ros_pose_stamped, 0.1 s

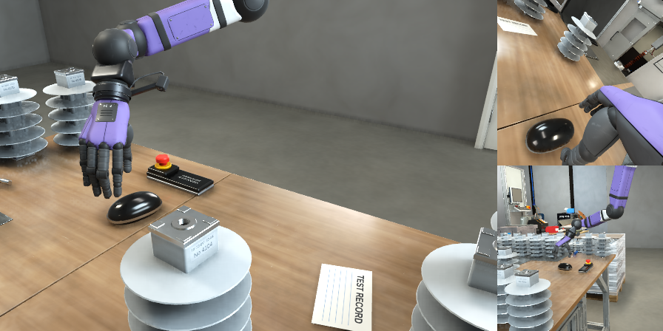R 446 -92 82, 0 -2 -100, 82 58 -1, 78, tips 15 1 122, 21 94 122, 4 94 123, -13 94 120, -27 94 102. Base. Camera 883 490 428, -74 -52 -42, -57 82 -1
pose: {position: {x: 0.4464, y: -0.0919, z: 0.0819}, orientation: {x: 0.460, y: 0.888, z: -0.007, w: 0.005}}
gripper: {position: 0.0782}
thumb: {thumb_x: 0.0152, thumb_y: 0.0009, thumb_z: 0.1216}
index: {index_x: 0.0207, index_y: 0.0940, index_z: 0.1218}
middle: {middle_x: 0.0039, middle_y: 0.0942, middle_z: 0.1233}
ring: {ring_x: -0.0128, ring_y: 0.0944, ring_z: 0.1198}
little: {little_x: -0.0274, little_y: 0.0939, little_z: 0.1023}
base: {forward: 0.0000, left: 0.0000, turn_left: 0.000}

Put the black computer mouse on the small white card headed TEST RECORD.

pose: {position: {x: 0.4394, y: -0.0869, z: 0.0779}, orientation: {x: 0.336, y: 0.942, z: -0.005, w: 0.002}}
gripper: {position: 0.0784}
thumb: {thumb_x: 0.0153, thumb_y: 0.0008, thumb_z: 0.1216}
index: {index_x: 0.0207, index_y: 0.0936, index_z: 0.1220}
middle: {middle_x: 0.0039, middle_y: 0.0944, middle_z: 0.1233}
little: {little_x: -0.0275, little_y: 0.0941, little_z: 0.1022}
base: {forward: 0.0001, left: 0.0000, turn_left: 0.000}
